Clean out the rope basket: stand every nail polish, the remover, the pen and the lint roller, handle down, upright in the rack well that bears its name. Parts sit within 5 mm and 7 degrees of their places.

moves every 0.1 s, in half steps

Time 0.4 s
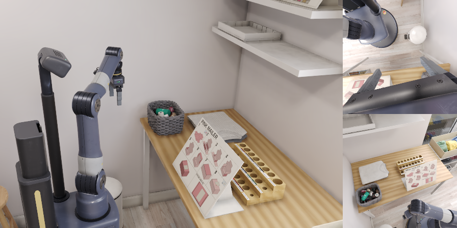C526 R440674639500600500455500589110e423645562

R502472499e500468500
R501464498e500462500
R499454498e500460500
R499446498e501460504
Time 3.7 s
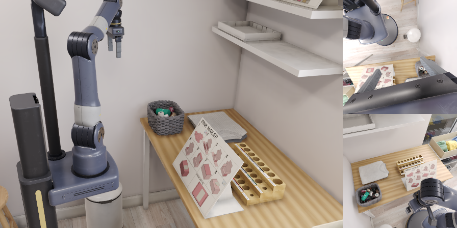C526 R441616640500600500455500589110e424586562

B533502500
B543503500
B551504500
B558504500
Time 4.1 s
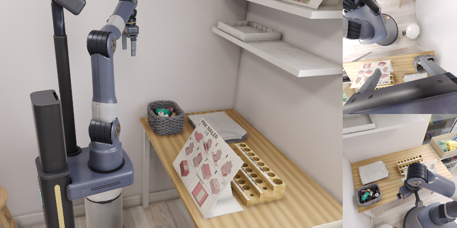C526 R459616651500600500455500589110e440586572

B561504500
B563505499
B562505499
B558504500
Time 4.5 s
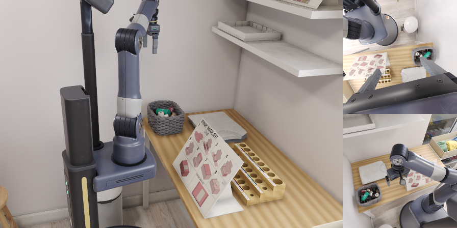C526 R483616665500600500455500589110e463586585

B551504500
B543503500
B532502500
B520501500
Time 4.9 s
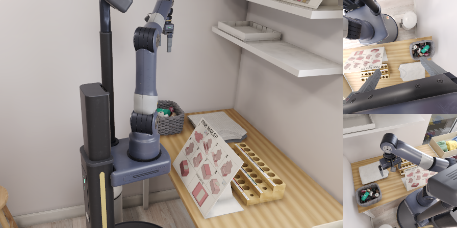C526 R497616673500600500455500589110e480586595

B509501500
hold
hold
hold
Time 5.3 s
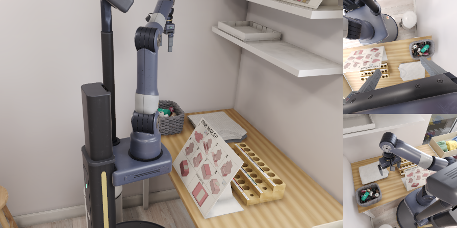C526 R498616674500600500455500589110e481586596

hold
R504504505
R504512513
R508524529500502500500
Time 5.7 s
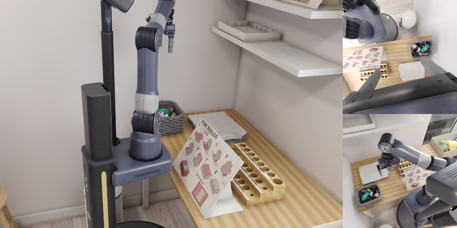C526 R499618677500600500455500589110e482586598

R510534543
R513546554500502500500
R515554560500504500500
R518558562
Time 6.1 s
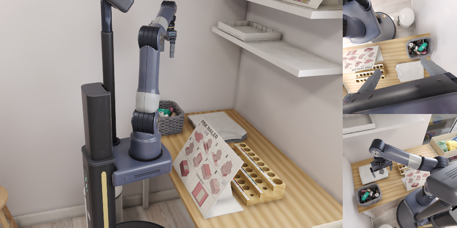C526 R502629689500600499458501591110e484587607

R518560562502504499500
R515560558
R513562554502504499500
R514566550
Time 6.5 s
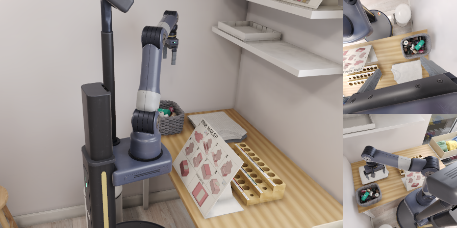C526 R505643702500600500460500592110e486590619

R514568548500504500500
R511568547
R511572545502502501500
R510574543502504501500
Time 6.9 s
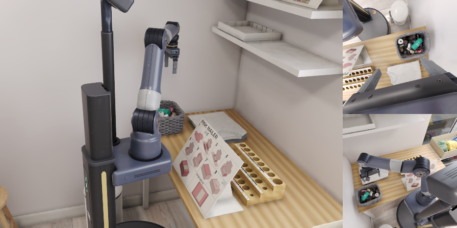C526 R507659713500600500462500593110e489594629

R512574540
R511574538500504500500
R510576537
R509578533502504499500
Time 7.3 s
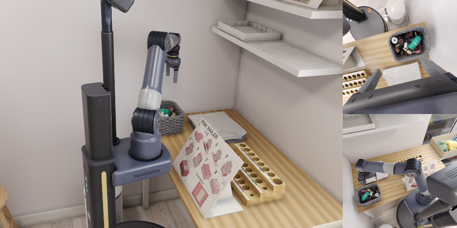C526 R510676722499600500465500594110e491599640

R511580530
R510580526502504499500
R509578524
R505572519500502500500
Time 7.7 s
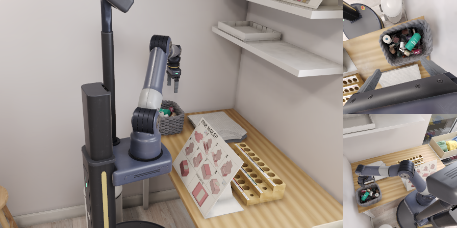C526 R512694728500600500467500594110e494606649

R504562515500502500500
R502540508
R501524504
hold
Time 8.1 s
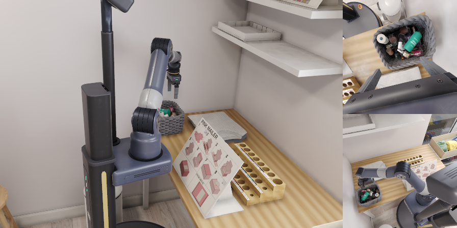C526 R512702730500600500468500595110e495610654

hold
hold
hold
R501500498500502500500
hold
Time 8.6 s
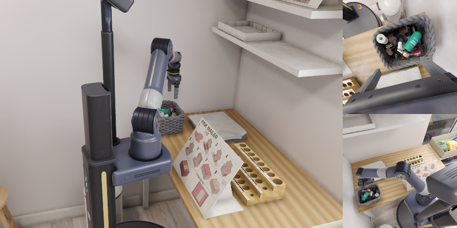C526 R512702730500600500469500595110e495610654

R499500496500498500500
R495502495499496498500
R489506491499492498492
R486510487499484496500
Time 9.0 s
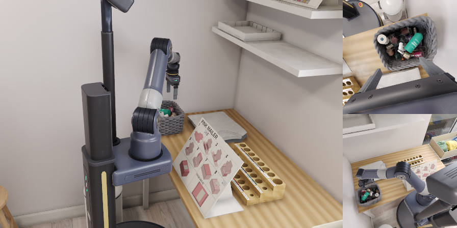C526 R511703729501600499464501593102e494610654

R482512482496478495488
R477516479496474495500
R474520476496472495492
R474520474496472495500
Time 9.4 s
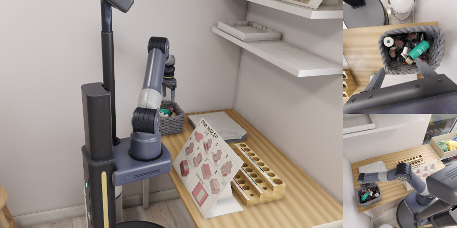C526 R506708725505600497446505584086e491609653

R476518474496470493492
R478518473496470493500
R478518473495472495492
R478516473495472495500
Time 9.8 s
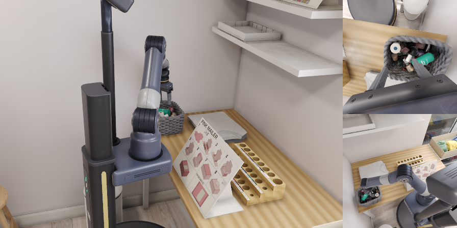C526 R501712720511599495429511570070e488607652

R480516473495470495493
R480516473495470495500
R482516474495474497494
R483512478497478497500
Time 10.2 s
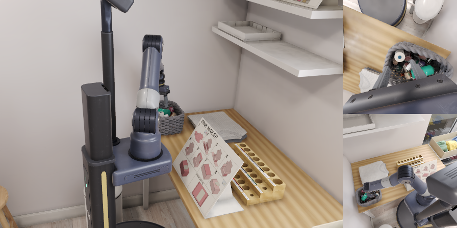C526 R497716714515599494416516553056e484606651

R489508482497482497500
R492504488498488499500
R496502493
R499500496500498500500
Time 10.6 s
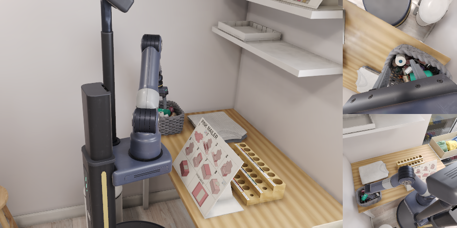C526 R495717712517598494413517546056e483605650

R499498498500500500503
hold
R501500498500500500497
R501500498
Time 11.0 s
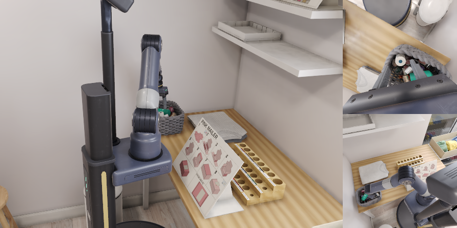C526 R495717712517598494413517546055e483605650

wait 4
R501498496
hold
hold
R499498498
hold
hold
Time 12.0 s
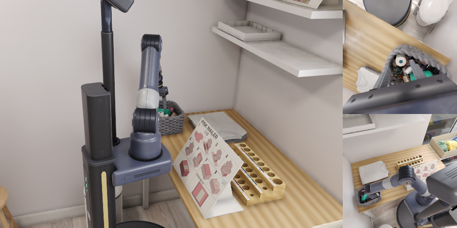C526 R495717712517598494413517546055e483605650

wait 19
R501498498500500500503
R502500499
R500502500500500500492
R499506498
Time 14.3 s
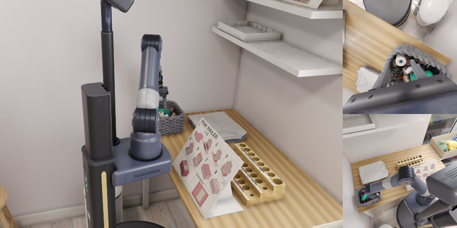C526 R495717712517598494413518546055e483605650

R501508498
R504510499500500500495
R502510501
R502510501
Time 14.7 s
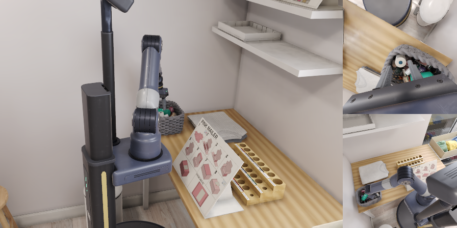C526 R495719712517598494413518546045e483607652

R502510499
R502508499
R502508499
R504510499500500500503
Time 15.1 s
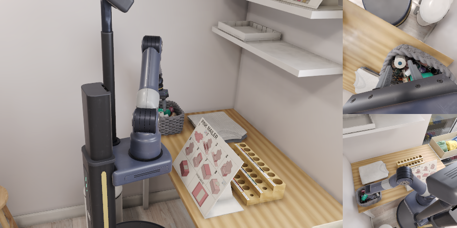C526 R496722713517598494413518546045e483608653

R503510497500500500503
R501510498502500499497
R501510498
R501510498500500500500
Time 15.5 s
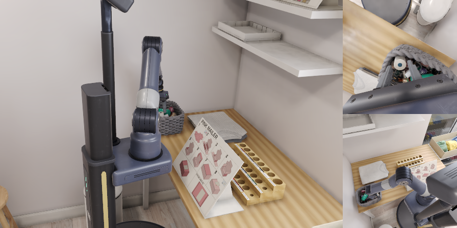C526 R496724713517598494413518546043e484609654

R503510497
R503510497
R501510498
R502508499
